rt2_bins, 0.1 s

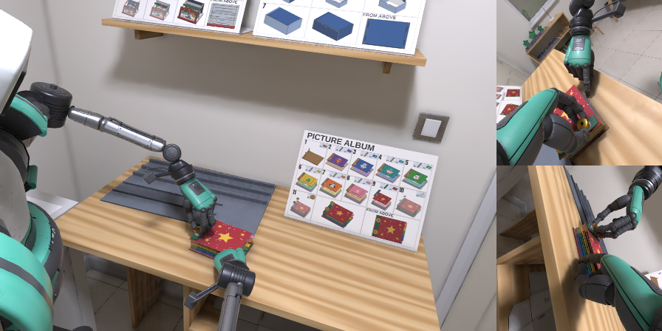R 477 123 0, 40 20 -89, 0 98 22, 0, tips 33 78 94, 28 109 122, 6 40 64, -10 37 59, -22 37 54. L 437 279 67, 3 -1 -100, -48 87 -2, 14, tips 16 -32 123, 24 -62 125, 5 -60 125, -10 -42 56, -22 -41 52. Base. Camera 171 -475 679, 42 78 -45, 89 -44 8

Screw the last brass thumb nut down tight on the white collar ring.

0 128 128 128 128 128 128 255 128 128 128 128 129 128 128 128 128 128 128 128 128 128 128 128 127 128 129 129 87 254 128 128 128 128 128 128 128 128 128 128 128 128 128 128 128 128 128 128
